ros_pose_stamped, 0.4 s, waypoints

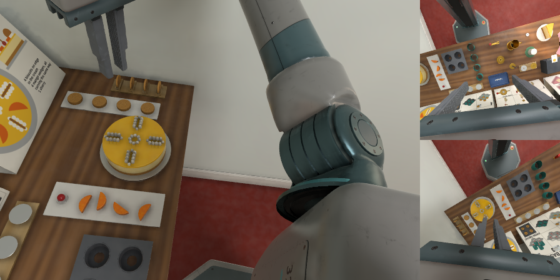R 436 -354 447, 3 -2 -100, 52 85 0, 19. L 476 215 432, 0 0 -100, 0 100 0, 128. Base. Camera 245 -4 801, -1 -56 -83, -98 -17 13
right_pose: {position: {x: 0.4362, y: -0.3542, z: 0.4471}, orientation: {x: 0.273, y: 0.962, z: -0.005, w: 0.017}}
right_gripper: {position: 0.0192}
left_pose: {position: {x: 0.4758, y: 0.2147, z: 0.4324}, orientation: {x: 0.000, y: -1.000, z: 0.000, w: 0.001}}
left_gripper: {position: 0.1280}
base: {forward: 0.0000, left: 0.0000, turn_left: 0.000}

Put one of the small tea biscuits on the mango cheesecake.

right_pose: {position: {x: 0.4429, y: -0.4871, z: 0.3542}, orientation: {x: 0.428, y: 0.903, z: -0.013, w: 0.026}}
left_pose: {position: {x: 0.4758, y: 0.2144, z: 0.4325}, orientation: {x: 0.000, y: -1.000, z: 0.000, w: 0.001}}
base: {forward: -0.0002, left: 0.0001, turn_left: 0.001}
